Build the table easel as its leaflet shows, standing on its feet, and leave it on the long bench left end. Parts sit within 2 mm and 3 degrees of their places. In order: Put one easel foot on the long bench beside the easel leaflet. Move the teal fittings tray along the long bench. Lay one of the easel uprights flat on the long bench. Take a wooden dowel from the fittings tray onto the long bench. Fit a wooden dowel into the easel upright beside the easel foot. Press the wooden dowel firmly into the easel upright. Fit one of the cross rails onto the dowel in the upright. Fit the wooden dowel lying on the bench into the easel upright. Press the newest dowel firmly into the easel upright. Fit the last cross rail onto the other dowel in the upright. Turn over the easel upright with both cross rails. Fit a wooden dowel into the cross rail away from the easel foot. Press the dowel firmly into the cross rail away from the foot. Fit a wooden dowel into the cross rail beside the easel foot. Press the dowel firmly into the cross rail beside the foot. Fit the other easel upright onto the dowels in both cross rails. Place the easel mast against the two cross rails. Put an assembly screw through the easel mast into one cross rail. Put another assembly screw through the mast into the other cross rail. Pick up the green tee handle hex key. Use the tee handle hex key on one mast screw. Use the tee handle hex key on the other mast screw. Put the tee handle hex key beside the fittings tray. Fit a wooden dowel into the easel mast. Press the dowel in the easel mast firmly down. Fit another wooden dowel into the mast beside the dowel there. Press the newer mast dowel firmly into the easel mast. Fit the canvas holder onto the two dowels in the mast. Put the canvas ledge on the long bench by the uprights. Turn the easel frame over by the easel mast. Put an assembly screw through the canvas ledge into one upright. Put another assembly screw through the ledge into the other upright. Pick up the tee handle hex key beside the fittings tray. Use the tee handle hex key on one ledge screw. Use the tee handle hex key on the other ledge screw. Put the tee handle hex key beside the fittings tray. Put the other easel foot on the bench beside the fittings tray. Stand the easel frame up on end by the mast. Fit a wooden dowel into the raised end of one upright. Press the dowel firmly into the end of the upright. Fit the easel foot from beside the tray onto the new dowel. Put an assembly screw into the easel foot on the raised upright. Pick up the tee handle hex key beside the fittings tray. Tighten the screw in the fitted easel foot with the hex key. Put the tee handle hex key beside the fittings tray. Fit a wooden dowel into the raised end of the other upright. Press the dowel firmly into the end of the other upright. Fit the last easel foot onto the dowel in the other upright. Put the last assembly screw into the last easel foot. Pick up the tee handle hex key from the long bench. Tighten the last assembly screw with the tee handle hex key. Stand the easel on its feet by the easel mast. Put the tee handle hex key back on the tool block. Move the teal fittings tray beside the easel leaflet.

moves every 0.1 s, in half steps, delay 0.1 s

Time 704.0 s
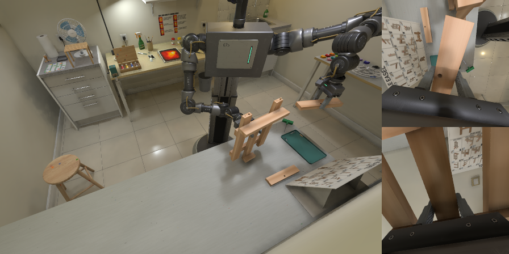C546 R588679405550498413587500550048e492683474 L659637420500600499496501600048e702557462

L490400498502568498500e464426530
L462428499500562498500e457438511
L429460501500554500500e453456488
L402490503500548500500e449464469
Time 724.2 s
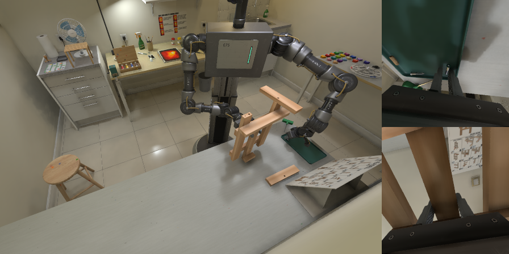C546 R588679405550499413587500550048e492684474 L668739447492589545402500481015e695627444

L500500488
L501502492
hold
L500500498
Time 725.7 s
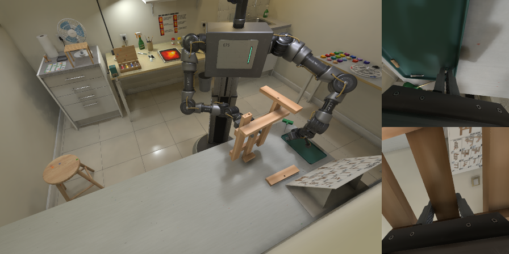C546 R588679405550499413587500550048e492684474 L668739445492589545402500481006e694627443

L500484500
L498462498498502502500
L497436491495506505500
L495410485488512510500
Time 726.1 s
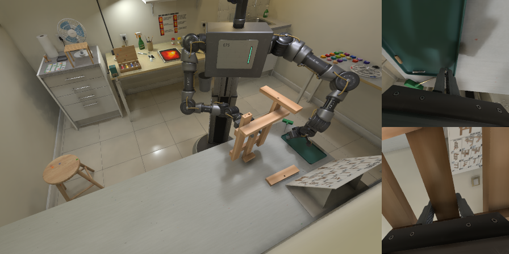C546 R588679405550499413587500550048e492684474 L668734445492590544402499482006e696624443

L491390480480522519500
L487378479475530524500
L482376476473534528500e554424560
L478374476470536529500e551432568
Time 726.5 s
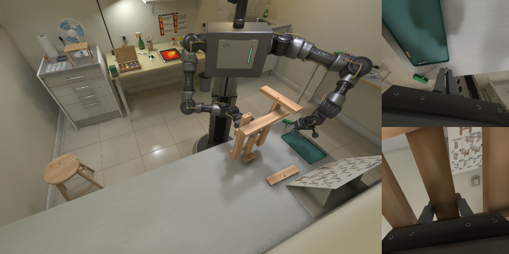C546 R588679405550499413587500550048e492683474 L665709441485594530401483502006e709607455

L478374476470534529500e546442573
L478372476471534527500
L481370472471536527500
L479370472471536527500
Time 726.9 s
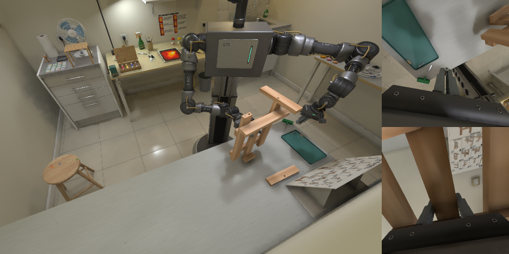C546 R588679405550498413587500550048e492683474 L662687436474595517408470527006e715598466

L479372472470536529500
L481372472470534529500
L482372474473534528500
L480370476471536527500
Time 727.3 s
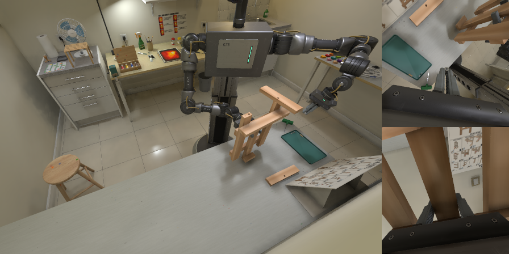C546 R588679405550498413587500550048e492683474 L658662431459591505424463554006e720594478

L476368477471536527500
L472372477470536529500
L468376476470536529500
L452392475470536529500
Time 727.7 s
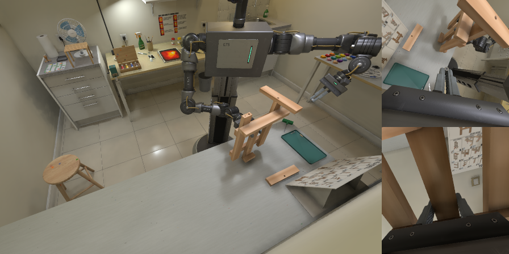C546 R588679405550498413587500550048e492683474 L653636427443582498447465577006e721591482

L429414477470534529500e494480489
L404438481470536529500
L383458485470536529500
L370472489470536531500
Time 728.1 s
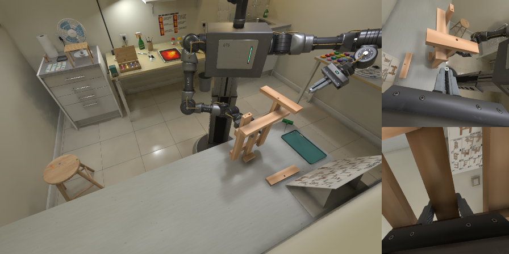C546 R588679405550498413587500550048e492684474 L635620423427569499477477595006e719587477

L366480490470534531500
L378486490470532529500
L394494493475528526500
L421510496482520519500e477500455
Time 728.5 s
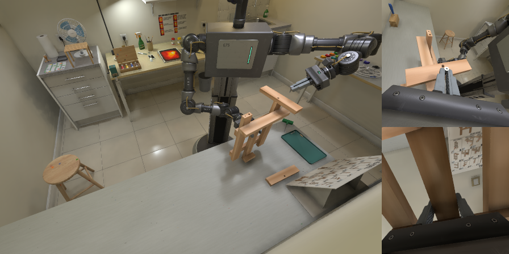C546 R588679405550499413587500550048e492684474 L614617421417556504499493600006e716587469

L452526497490512512500e487504471
L478530496e493508484
L492526497498502502500e499512492
L498518498
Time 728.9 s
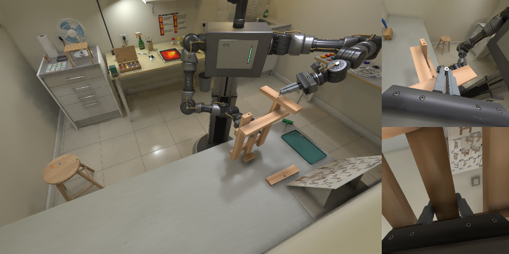C546 R588679405550498413587500550048e492684474 L605621421414550506507500600006e713587462

L500508500500500500500
hold
hold
hold
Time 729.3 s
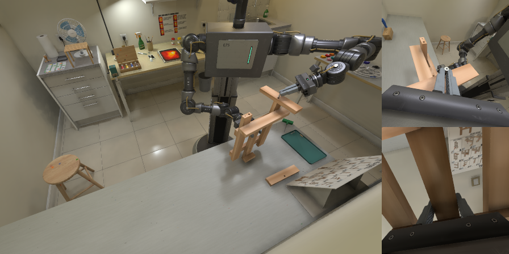C546 R588679405550498413587500550048e492684474 L605623421414550506507500600006e713588462

hold
L500506498500500498500
L500510500
L500514500500500498500
L500516500
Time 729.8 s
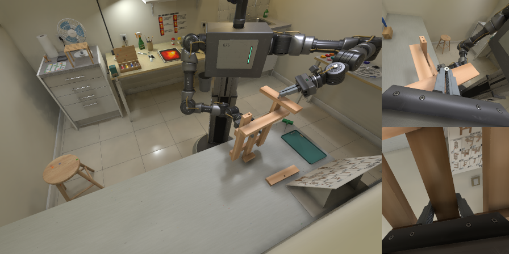C546 R588679405550498413587500550048e492684474 L605624421414551507507500600006e713589462

L500514500
L498510500
hold
hold
